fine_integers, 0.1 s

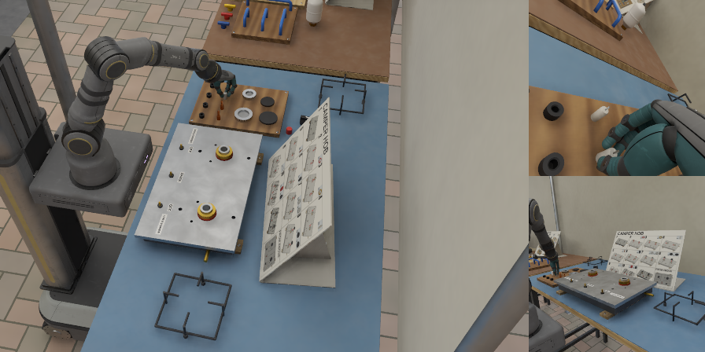R 381 352 22, 0 0 -100, 70 71 0, 7, tips 13 29 104, 20 48 105, 5 49 105. Base. Camera 713 -1008 1229, -9 65 -76, 98 17 3
38085,35218,2155,11899,29057,-70,717,1326,2865,10445,1997,4827,10507,531,4857,10544,0,0,0

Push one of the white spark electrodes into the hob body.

38083,35220,2145,11899,29057,-72,713,1222,2740,10430,1997,4427,10507,528,5011,10516,1,1,0
